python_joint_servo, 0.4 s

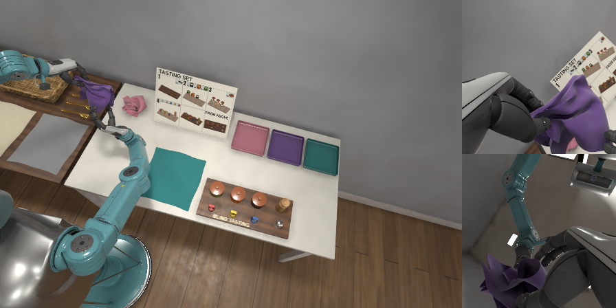R joints 72 7 -108 37 -111 -102 147, 582 -25 1168, 62 45 64, -77 18 61, 59, tips 15 10 125, 21 84 125, 4 84 125. L joints 125 19 -103 73 95 -52 41, 617 25 1262, 12 -19 -98, -93 33 -17, 0, tips 17 -43 122, 21 -58 125, 4 -56 124. Torso joints 355. Base. Camera 36 -581 2051, 46 0 -89, 18 -98 10
right.servo_j([1.257, 0.127, -1.880, 0.647, -1.936, -1.778, 2.567])
right.gripper.move(0.059)
right.move_thumb(0.015, 0.010, 0.125)
right.move_index(0.021, 0.084, 0.125)
right.move_middle(0.004, 0.084, 0.125)
left.servo_j([2.175, 0.330, -1.803, 1.273, 1.660, -0.916, 0.721])
left.gripper.move(0.000)
left.move_thumb(0.017, -0.043, 0.122)
left.move_index(0.021, -0.058, 0.125)
left.move_middle(0.004, -0.056, 0.124)
torso.move(0.355)
base.move(0.000, 0.000, 0.000)

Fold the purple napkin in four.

right.servo_j([1.268, 0.125, -1.878, 0.660, -1.934, -1.764, 2.561])
right.gripper.move(0.043)
right.move_thumb(0.015, 0.018, 0.124)
right.move_index(0.021, 0.077, 0.125)
right.move_middle(0.004, 0.080, 0.125)
left.move_thumb(0.018, -0.064, 0.112)
left.move_index(0.020, -0.040, 0.117)
left.move_middle(0.005, -0.049, 0.121)
